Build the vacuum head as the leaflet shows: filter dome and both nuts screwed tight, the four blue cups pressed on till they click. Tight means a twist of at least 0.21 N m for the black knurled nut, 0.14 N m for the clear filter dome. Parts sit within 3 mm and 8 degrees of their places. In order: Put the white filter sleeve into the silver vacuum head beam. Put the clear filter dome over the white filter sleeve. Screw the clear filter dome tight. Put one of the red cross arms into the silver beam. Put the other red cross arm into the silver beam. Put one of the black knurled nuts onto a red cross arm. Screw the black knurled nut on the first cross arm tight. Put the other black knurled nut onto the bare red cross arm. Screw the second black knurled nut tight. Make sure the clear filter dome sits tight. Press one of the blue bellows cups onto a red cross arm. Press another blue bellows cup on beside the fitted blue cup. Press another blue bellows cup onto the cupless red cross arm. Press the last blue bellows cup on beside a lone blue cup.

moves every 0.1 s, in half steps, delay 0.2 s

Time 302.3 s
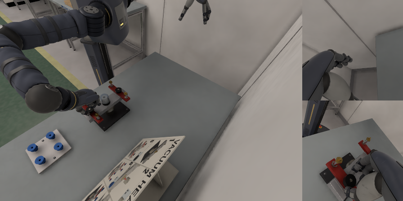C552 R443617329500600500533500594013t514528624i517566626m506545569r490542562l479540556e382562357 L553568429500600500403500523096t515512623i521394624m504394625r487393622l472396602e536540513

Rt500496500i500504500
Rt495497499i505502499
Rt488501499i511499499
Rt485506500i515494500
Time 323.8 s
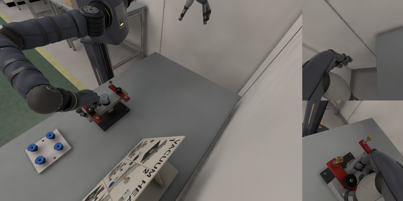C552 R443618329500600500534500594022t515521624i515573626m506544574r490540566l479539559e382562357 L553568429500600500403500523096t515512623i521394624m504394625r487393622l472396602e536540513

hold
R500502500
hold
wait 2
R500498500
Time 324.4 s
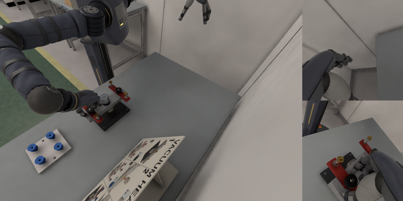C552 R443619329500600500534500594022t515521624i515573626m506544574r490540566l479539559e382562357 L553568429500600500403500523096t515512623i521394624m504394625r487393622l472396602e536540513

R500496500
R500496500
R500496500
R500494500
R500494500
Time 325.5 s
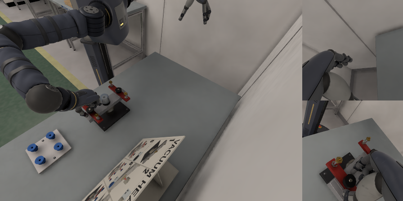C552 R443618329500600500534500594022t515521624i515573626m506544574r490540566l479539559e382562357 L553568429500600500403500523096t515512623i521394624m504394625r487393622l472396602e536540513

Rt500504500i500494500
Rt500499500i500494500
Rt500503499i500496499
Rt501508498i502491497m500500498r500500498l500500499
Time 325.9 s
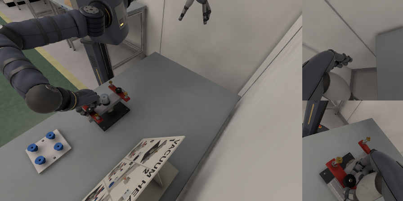C552 R443618329500600500534500594015t515526625i515567626m506544574r490540566l479539559e382562357 L553568429500600500403500523096t515512623i521394624m504394625r487393622l472396602e536540513

Rt501513497i502487496m500500497r500500497l500500497
Rt501513497
Rt501513497i502487496m500500497r500500497
Rm500500497r500500497l501501498
Rm500500497l501501498
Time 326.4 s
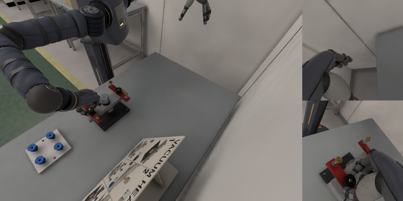C552 R443618329500600500534500594013t515527624i515566625m506544571r490540563l479539557e382562357 L553568429500600500403500523096t515512623i521394624m504394625r487393622l472396602e536540513

Rm500500497r500500497l501501498
Rm500500497r500500497l500500498
hold
Rm500500497r500501497l500500498
hold
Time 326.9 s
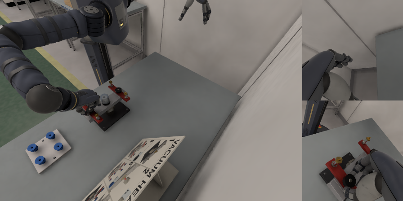C552 R443618329500600500534500594013t515527624i515566625m507544566r490540560l479540554e382562357 L553568429500600500403500523096t515512623i521394624m504394625r487393622l472396602e536540513

hold
Rm500501498r500501499l500501499
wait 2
R498498500500506500500r499501499
R500500500500518500500
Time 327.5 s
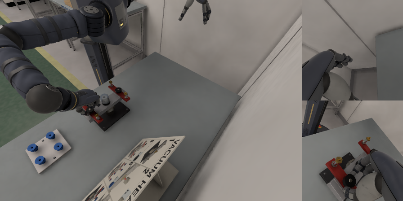C552 R443618329500600500534500594014t515527624i515566625m507545562r490541557l478541551e382562357 L553568429500600500403500523096t515512623i521394624m504394625r487393622l472396602e536540513

R500500500500528500500
R500498500500530500500
R500498500500530500500
R500500500500532500500t504511498i501489497r500501499
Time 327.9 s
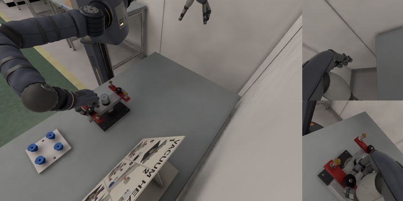C552 R443618329500600500550500587013t513527624i516566625m507545562r490542556l478542551e379561360 L553568429500600500403500523096t515512623i521394624m504394625r487393622l472396602e536540513

R500500500500532500500t505512497i501487496
R500498500500530498500t506512497i501488497
R500498500500530498500t507512497
R500500500500488502500
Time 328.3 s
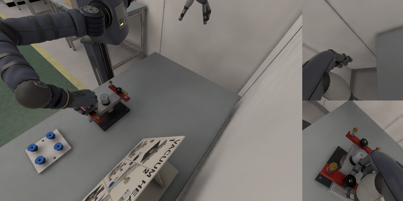C552 R443618329500600500569500573012t511527624i516565625m507545562r490543556l478542551e375560364 L553568429500600500403500523096t515512623i521394624m504394625r487393622l472396602e536540513

R500500500500476502500
hold
hold
hold
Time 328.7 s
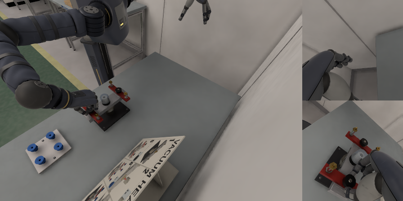C552 R443618329499600501565500576013t514527624i516565625m507545562r490543556l478542551e377561363 L554569429500600500403500523096t515512623i521394624m504394625r487393622l472396602e536540513

R500500500500500500500t503506499i500494499
Rt501500500i500499500
Rt500498500i500501500
Rt500497500i500503500
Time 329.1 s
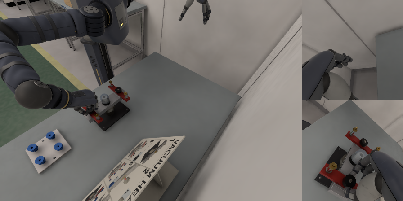C552 R443618329499600501565500576014t513526624i515566626m507545562r490543556l478542551e377561363 L553568429500600500403500523096t515512623i521394624m504394625r487393622l472396602e536540513

Rt500496500i500504500
hold
Rt501498500i500503500m500499503r500499502l500499502
Ri500502500m500498507r500499504l501497503
Ri500502500m500499509r500497505l500498505
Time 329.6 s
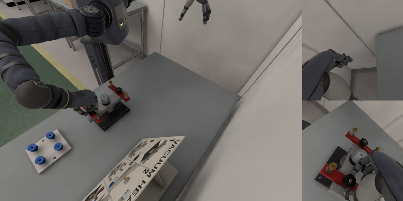C552 R443618329499600501565500576020t513522624i515570626m507545562r490543556l478542551e376561363 L553568429500600500403500523096t515512623i521394624m504394625r487393622l472396602e536540513

Rt501500500m500499507r500499506l500499503
Rm500500505l500500502
Rr500500504l501500502
hold
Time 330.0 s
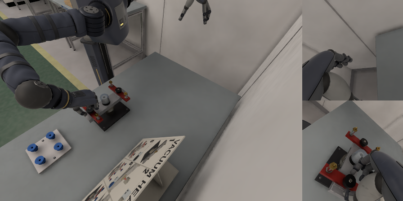C552 R443618329499600500565500576020t514522624i515572626m507543572r490540562l478539556e376561363 L553568429500600500403500523096t515512623i521394624m504394625r487393622l472396602e536540513

Rr500500502l501500502
Rl500500502
Rm500501501r500500501
R500498502500498500500
R500498502500496500500
hold
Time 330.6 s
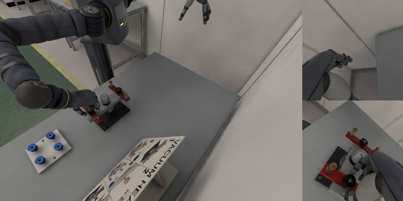C552 R443618329499600501565500576021t515522624i515572626m507543574r490540566l478539559e376561363 L553568429500600500403500523096t515512623i521394624m504394625r487393622l472396602e536540513

hold
R498500500
hold
R500500500
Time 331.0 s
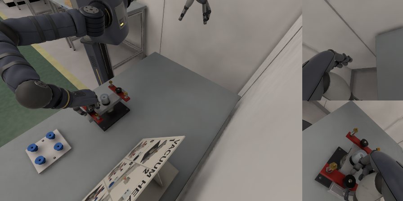C552 R443617329499600500563500577021t515522624i515572626m507544574r490540566l478539559e377561363 L553568429500600500403500523096t515512623i521394624m504394625r487393622l472396602e536540513

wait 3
Rt500504501i499495500
hold
Rt500504500i500494500
Rt500506500i500494500
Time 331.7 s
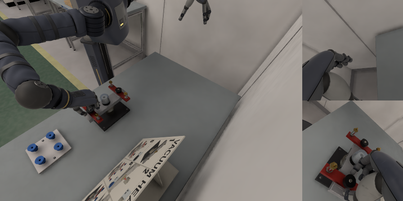C552 R443618329499600500563500577017t515524625i515569626m507544574r490540566l478539559e377561363 L553568429500600500403500523096t515512623i521394624m504394625r487393622l472396602e536540513

Rt500506500i500494500
Rt500503499i500496499
Rt501508497i502492497m500500498r500500498l501500499
Rt501513496i502487496m500500497r500500497l501500497
Rt501514496i502487496
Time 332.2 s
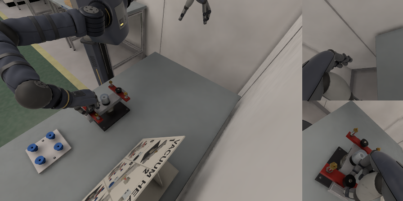C552 R443617329499600500563500577014t515526625i515566626m507544574r490540566l478539559e377561363 L553568429500600500403500523096t515512623i521394624m504394625r487393622l472396602e536540513

Ri502487496m500500497r500500497
Rm500500497r500500497l501501498
Rm500500497l501501498
Rm500500497r500500497l500501498
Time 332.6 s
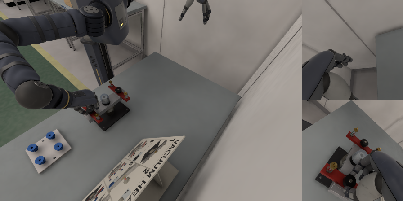C552 R443618329499600501563500577012t515527624i515565625m507544571r490540562l479539556e377561362 L553568429500600500403500523096t515512623i521394624m504394625r487393622l472396602e536540513

hold
Rm500500497r500501497l500500498
hold
Rm500500497r500501498l500501498
hold
Rm500501497r500501498
hold
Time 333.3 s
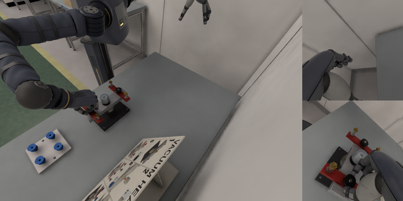C552 R443618329499600501563500577012t515527624i515565625m507544564r490541557l478541552e377561363 L553568429500600500403500523096t515512623i521394624m504394625r487393622l472396602e536540513

hold
Rr499502499l500501499
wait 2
R500498500500504500500
R500498500500512500500
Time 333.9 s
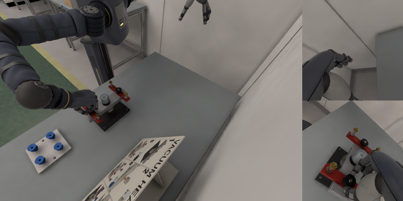C552 R443618329499600501564500577013t515527624i515565625m507545562r490543555l478542551e377561363 L553568429500600500403500523096t515512623i521394624m504394625r487393622l472396602e536540513

R500498502500518500500
R500498502500520500500
R500500500500518500500
R500498500500518500500
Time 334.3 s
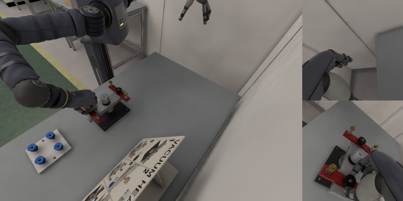C552 R443618329499600501572500569013t513527624i516565625m507545562r490543555l478542551e375560365 L553568429500600500403500523096t515512623i521394624m504394625r487393622l472396602e536540513

R500498500500520500500t505513497
R500500500498520500500
R500498500498520500500
R500498500500520500500
